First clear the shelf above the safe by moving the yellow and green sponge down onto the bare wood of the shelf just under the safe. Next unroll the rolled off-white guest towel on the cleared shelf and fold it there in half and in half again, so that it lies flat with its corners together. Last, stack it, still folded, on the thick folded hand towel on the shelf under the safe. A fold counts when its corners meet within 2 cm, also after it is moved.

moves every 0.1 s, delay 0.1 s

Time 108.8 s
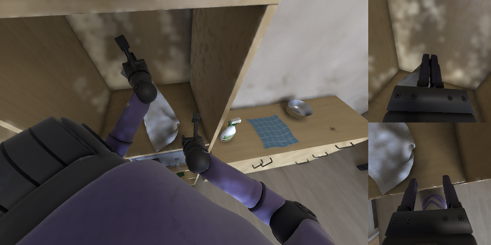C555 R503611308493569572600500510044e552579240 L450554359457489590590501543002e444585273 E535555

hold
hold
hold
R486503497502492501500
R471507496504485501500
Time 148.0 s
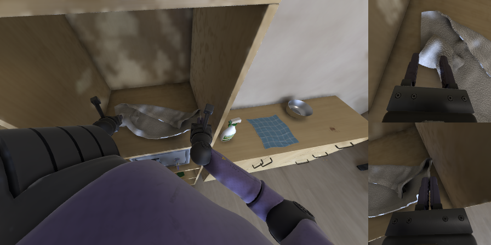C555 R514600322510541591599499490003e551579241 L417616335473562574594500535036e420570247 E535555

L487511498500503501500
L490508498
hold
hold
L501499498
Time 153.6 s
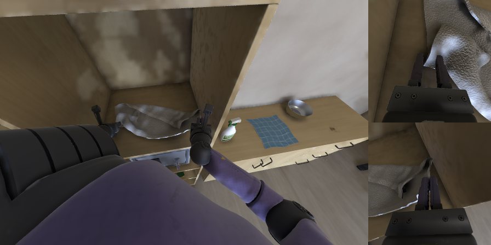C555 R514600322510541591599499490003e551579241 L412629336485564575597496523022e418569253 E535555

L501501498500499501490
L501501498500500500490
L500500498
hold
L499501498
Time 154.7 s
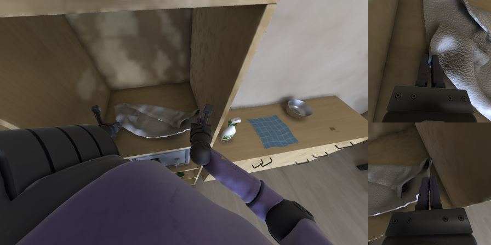C555 R514600322509541591599499490003e551579241 L411629337485564576597496523006e418569253 E535555

hold
hold
L500501498
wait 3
L500500498
hold
hold
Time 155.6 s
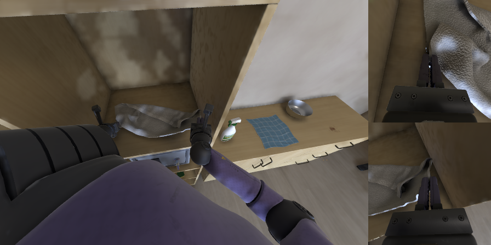C555 R514600322510541591599499490003e551579241 L412629337485564575597497523003e418569253 E535555

hold
R500495498501499501500 L503486497503494504500
R500490498502499501500 L505470496507488508500
R501486498503500500500 L504461495510488510500
R502482498504500500500 L502457493511489510500
R501476498505501500500 L500454492512491511500
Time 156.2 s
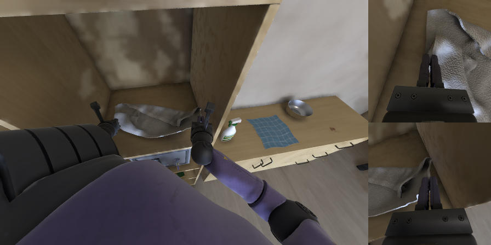C555 R514597322509539592600500490003e553579241 L413619335469556577594503535003e423573245 E535555

R501472498506501499500 L499453491513493511500e515509484
R500470498506501499500 L497453490514494511500
R501470498506501499500 L497454490514495511500
R501471498506501499500e499497504 L497455490514495510500
R501472497506501499500 L497457489515496510500
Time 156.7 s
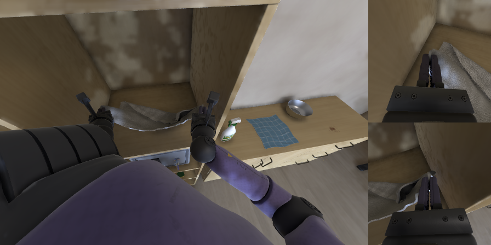C555 R514582322511529595599500489003e554577243 L412594331451529582587511548003e430577236 E535555

R502473497506500498500 L497460488516497509500
R502474498506500498500 L497462488517498508500
R502475498506500498500 L497465488517498508500
R501476498505499497500 L496467487517499507500
R501477498505499497500 L496467487518499506500
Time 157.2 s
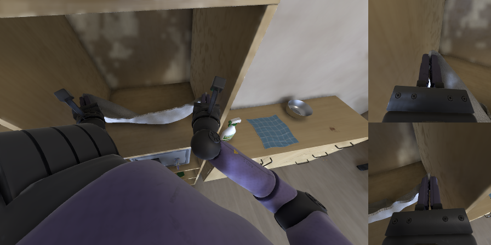C555 R515569322512519597599498488003e554574246 L411575327445500583583510555003e438580230 E535555

R501477498505499497500 L496467487518499507500
R501476498505499497500 L497468486518499507500e531516508
R501478497504500498500 L497471487516499506500e532516513
R501487497503500499500 L498482491510500504500
hold
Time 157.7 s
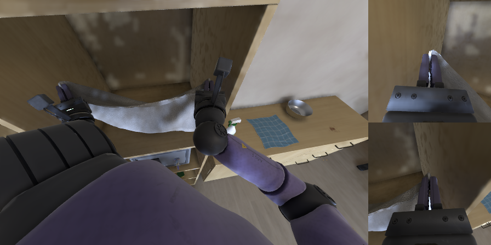C555 R515555322512510599599494489003e555570249 L409557320446464576581501558003e452586232 E535555

R500499498
hold
hold
hold
L502499498
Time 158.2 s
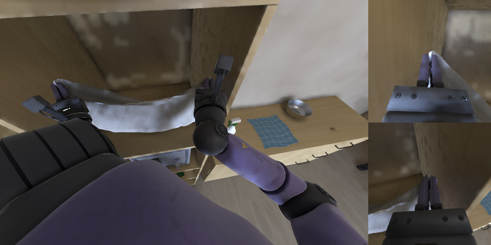C555 R515554322512508599599494489003e556570249 L408555319447461575582500558003e454587233 E535555

L502499497
R501499497
R501499497
hold
hold
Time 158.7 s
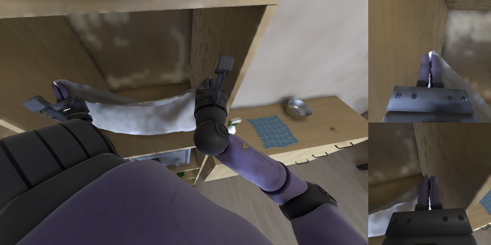C555 R516554322512508599599494489003e556570249 L409555319447461575582500558003e454587233 E535555

hold
hold
hold
hold
hold
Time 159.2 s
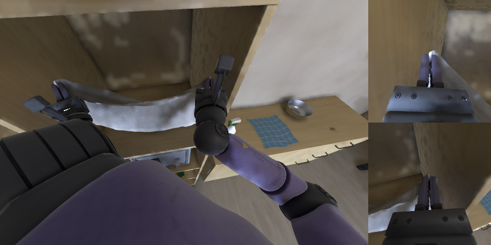C555 R516554322512508599599494489003e556570249 L409555319447461575582500558003e454587233 E535555

hold
hold
hold
hold
hold
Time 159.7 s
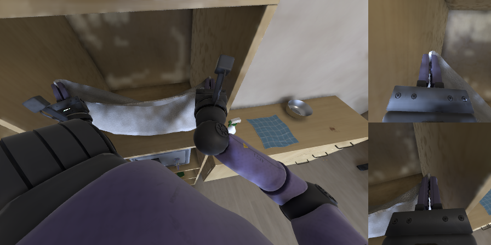C555 R516554322512508599599494489003e556570249 L409555319447461575582500558003e454587233 E535555

hold
hold
hold
hold
hold
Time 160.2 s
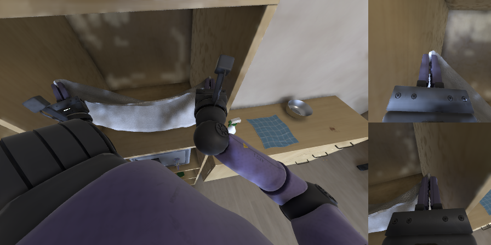C555 R516554322512508599599494489003e556570249 L409555319447461575582500558003e454587233 E535555

hold
hold
hold
hold
hold
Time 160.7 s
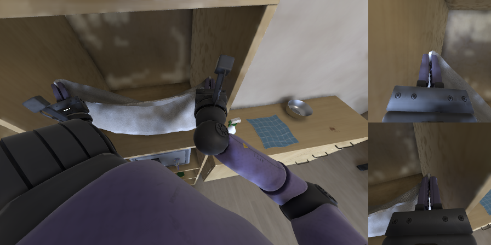C555 R516554322512508599599494489003e556570249 L409555319447461575582500558003e454587233 E535555

hold
hold
hold
hold
hold
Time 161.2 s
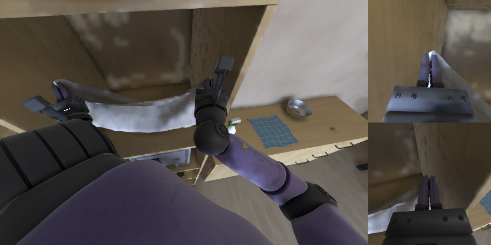C555 R516554322512508599599494489003e556570249 L409555319447461575582500558003e454587233 E535555

hold
hold
hold
hold
R503499499500502500500 L496500499500497500500
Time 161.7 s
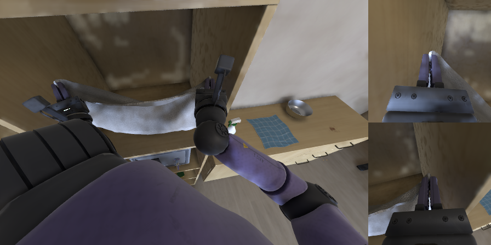C555 R516554322512508599599494489003e556570249 L409555319447461575582500558003e454587233 E535555

R506499499500505499500 L491500500500494500500
R507499500500506499500 L489499500500493500500
R507499500500506500500 L490499499501493499500
R505500498 L494499498501495499500
L499499498500498500500
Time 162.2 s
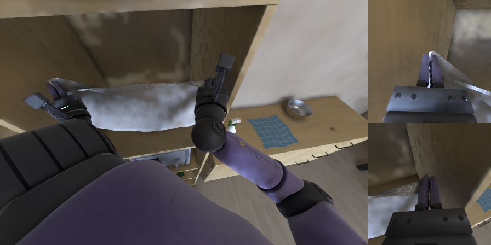C555 R518554323520509598598493481003e554570250 L404556320440461570576500565003e453588236 E535555

hold
hold
R501499498
hold
hold
